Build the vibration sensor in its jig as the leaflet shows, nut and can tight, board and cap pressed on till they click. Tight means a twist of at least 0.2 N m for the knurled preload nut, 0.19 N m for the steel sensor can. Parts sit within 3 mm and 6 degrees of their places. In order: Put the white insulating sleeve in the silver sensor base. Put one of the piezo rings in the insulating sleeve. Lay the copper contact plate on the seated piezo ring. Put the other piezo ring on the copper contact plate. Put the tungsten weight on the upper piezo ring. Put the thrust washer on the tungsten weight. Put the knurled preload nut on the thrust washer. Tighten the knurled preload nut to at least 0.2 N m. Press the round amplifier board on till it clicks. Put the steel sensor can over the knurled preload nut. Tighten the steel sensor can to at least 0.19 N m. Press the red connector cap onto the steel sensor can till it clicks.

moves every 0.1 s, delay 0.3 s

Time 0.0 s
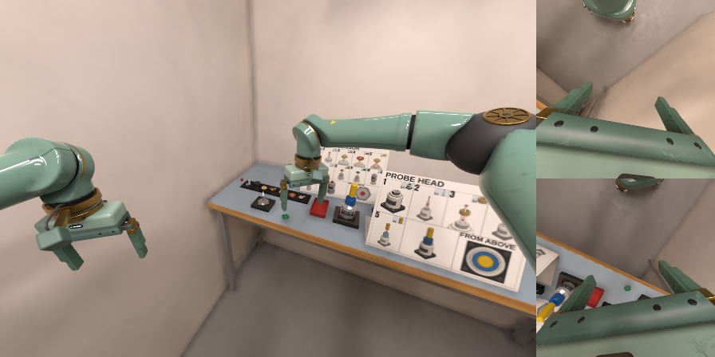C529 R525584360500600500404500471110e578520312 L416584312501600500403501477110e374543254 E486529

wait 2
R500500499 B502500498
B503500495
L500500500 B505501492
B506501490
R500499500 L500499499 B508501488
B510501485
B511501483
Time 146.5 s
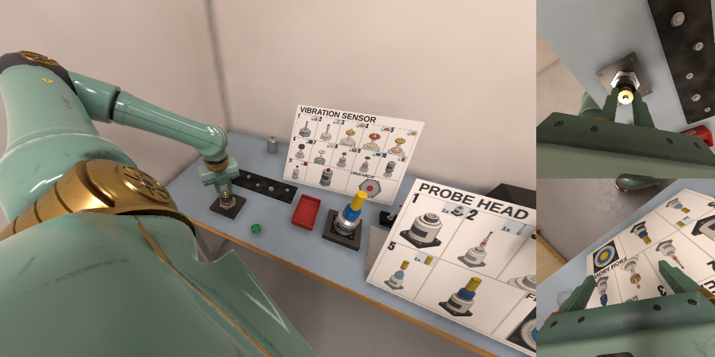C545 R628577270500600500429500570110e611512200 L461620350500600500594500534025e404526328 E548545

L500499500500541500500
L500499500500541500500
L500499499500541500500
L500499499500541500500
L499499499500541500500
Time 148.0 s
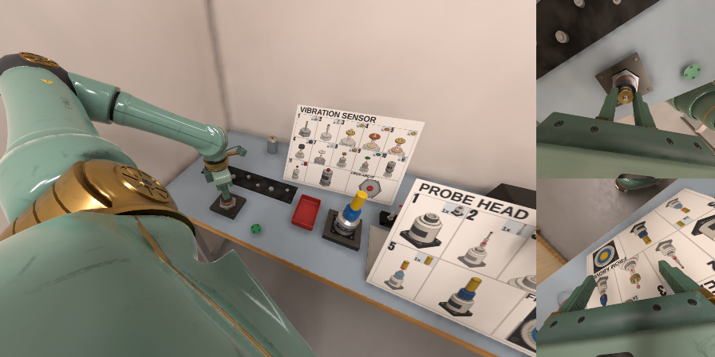C545 R628577270500600500429500570110e611512200 L461620350501600500542500409039e404526328 E548545

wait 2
L500500500500487500500
L499500500500463500500
L499500500500445500500
L500499500500438500500
L500499500500438500500
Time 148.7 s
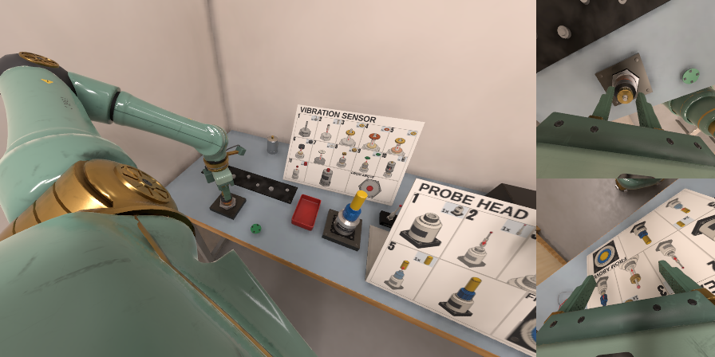C545 R628577270500600500429500570110e611512200 L461620350501600500553500415039e404526328 E548545

L500500500500438500500
L499500500500438500500
L500499500500438500500
L500499499500438500500
L500500499500439500500
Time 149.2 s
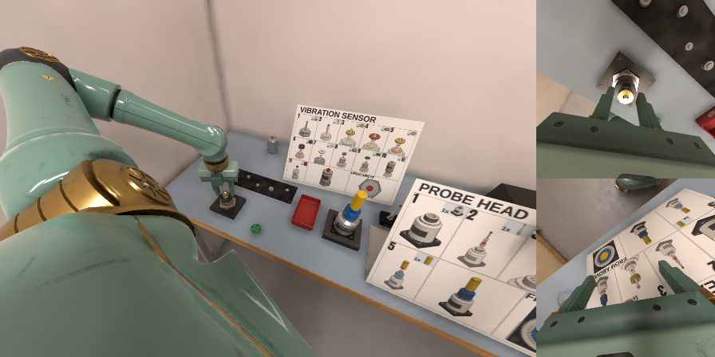C545 R628577270500600500429500570110e611512200 L461620350500600501600500510039e405524329 E548545

L499500500500438500500
L500500500500438500500
L500499500500439500500
L500500500500438500500
L499500500500451500500
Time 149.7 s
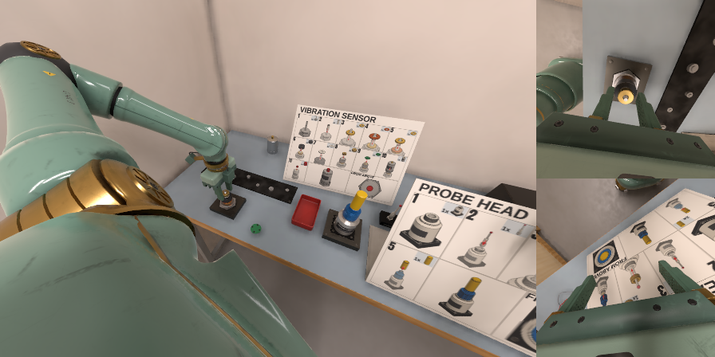C545 R628577270500600500429500570110e611512200 L461620349499600500524500597039e406523329 E548545

L499500499500476500500
L500499500
hold
hold
hold
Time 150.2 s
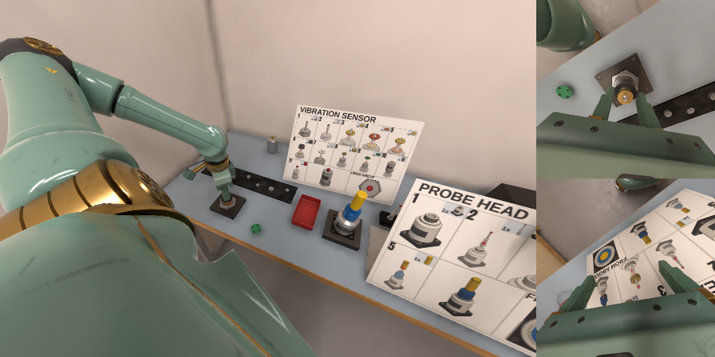C545 R628577270500600500429500570110e611512200 L462620349499600500458500591039e407522330 E548545

L500499499500500500495
hold
hold
L500500500500500500495
hold
L500500500500500500495
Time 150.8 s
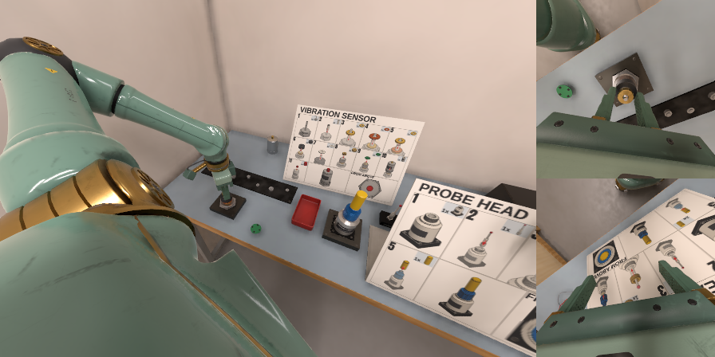C545 R628577270500600500429500570110e611512200 L462620349499600500459500591034e407522330 E548545

hold
L499500500500500500495
hold
L499500500500500500495
L499500500500500500504
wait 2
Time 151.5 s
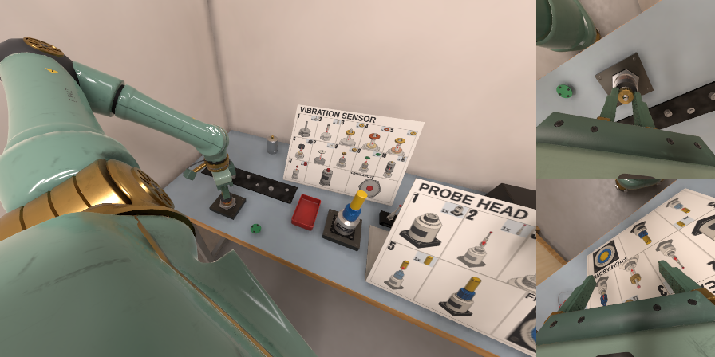C545 R628577270500600500429500570110e611512200 L462620350499600500458500591025e407522330 E548545

hold
L500499500500509500500
L500500499500525500500
L500500499500536500500
L499500499500541500500
L499500499500541500500
L499499499500541500500
L500499500500541500500
